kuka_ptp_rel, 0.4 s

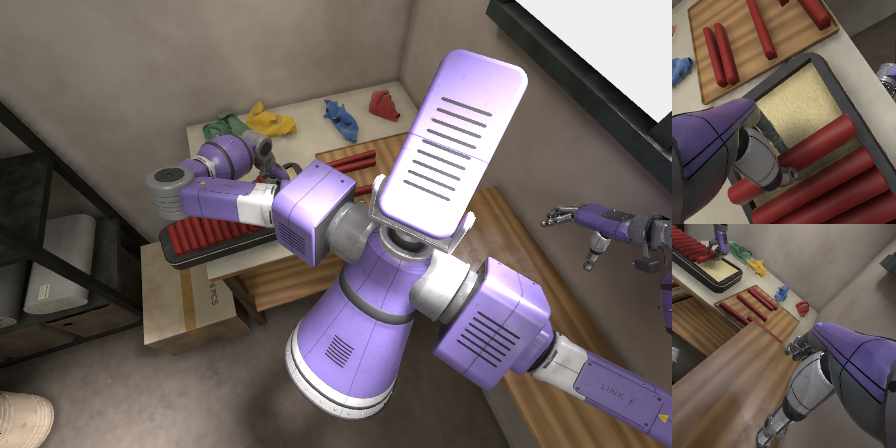R joints 69 93 -15 124 125 -79 -24, 331 -270 372, 0 0 -100, 47 88 0, 96, tips 15 -12 123, 21 106 124, 4 106 125, -13 107 122. L joints 109 125 -108 121 86 -62 -30, 163 493 98, -43 20 -88, -80 37 47, 11, tips 15 -29 124, 15 -65 125, 7 -45 63, -10 -43 56. Torso joints 454. Base. Camera -229 -63 1006, 41 30 -86, 60 -80 0

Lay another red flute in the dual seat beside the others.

R: PTP_REL {A1 -0.01, A2 -0.06, A3 0.03, A4 -0.02, A5 -0.04, A6 -0.04, A7 0.03}
L: PTP_REL {A1 -0.39, A2 -0.95, A3 -1.95, A4 -0.78, A5 -1.20, A6 1.83, A7 -0.07}
L: GRIP(0.0)
